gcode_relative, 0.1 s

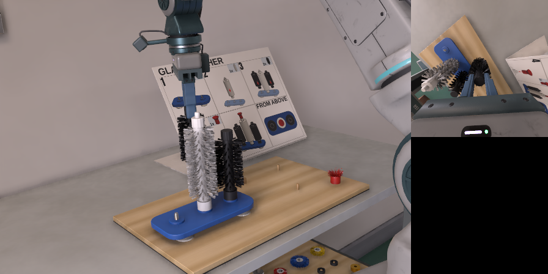R 632 70 207, 0 -1 -100, 96 -27 0, 23. Camera -234 418 434, 88 -38 -29, -42 -91 -7

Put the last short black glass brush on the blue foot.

G91 G1 X-0.9 Y12.6 Z0.2 A0.6 B0.1 C3.6 S0.0
